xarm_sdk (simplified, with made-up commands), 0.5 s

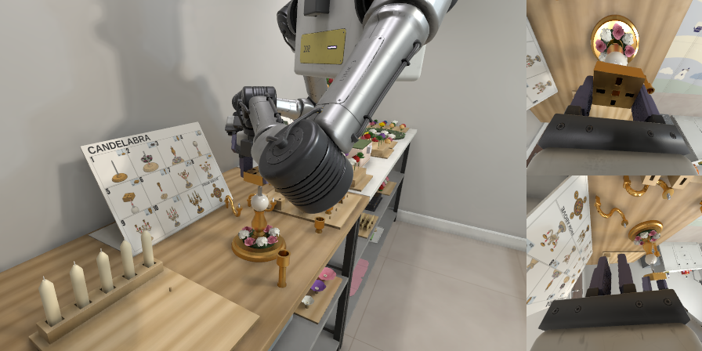R 222 -255 201, 28 49 -82, -86 50 0, 15. L 249 27 210, -1 0 -100, -57 82 0, 58. Base. Camera 484 715 473, -32 -88 -34, -94 33 2
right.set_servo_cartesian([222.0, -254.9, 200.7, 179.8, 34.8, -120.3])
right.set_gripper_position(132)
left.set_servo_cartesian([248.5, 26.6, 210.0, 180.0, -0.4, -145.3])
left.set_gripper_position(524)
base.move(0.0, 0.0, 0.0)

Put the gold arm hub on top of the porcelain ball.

right.set_servo_cartesian([222.1, -254.9, 200.8, 179.8, 34.8, -120.3])
left.set_servo_cartesian([248.8, 26.9, 200.4, 180.0, -0.4, -145.3])
left.set_gripper_position(452)
